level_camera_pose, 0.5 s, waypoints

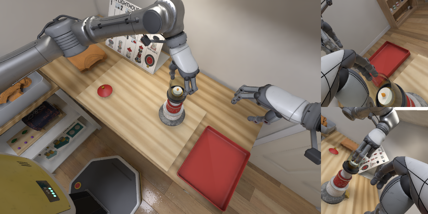R 276 407 193, -16 96 23, -57 -28 77, 56, tips 13 15 134, 26 86 135, 6 87 135, -11 43 71. L 84 452 313, 0 100 0, -62 0 79, 67, tips 11 -7 134, 26 -91 136, 7 -90 136, -11 -47 60. Base. Camera 1537, 3 90 44, 100 -3 0
R569602298484596523443472577056t500500500i500500500m500500500r500500500 L521613328500600500438500579067t500500500i500500500m500500500r500500500 B500500500

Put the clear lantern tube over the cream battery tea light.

R569602298484596523443472577057m501500500r500500499 L521615328505600503438501579053t500488500i499504500m500506499r500501500
